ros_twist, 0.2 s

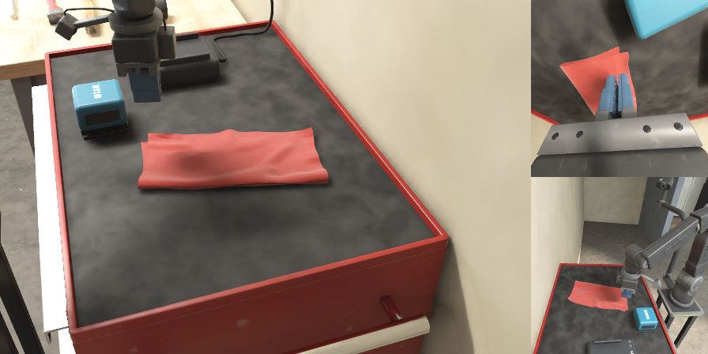R 336 91 1052, 0 0 -100, 28 96 0, 3. Camera 266 -672 1493, 24 74 -63, 95 -31 -1

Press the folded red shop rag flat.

twist: {linear: {x: -0.033, y: -0.010, z: 0.156}, angular: {x: 0.00, y: -0.01, z: 0.24}}
gripper: {position: 0.043}
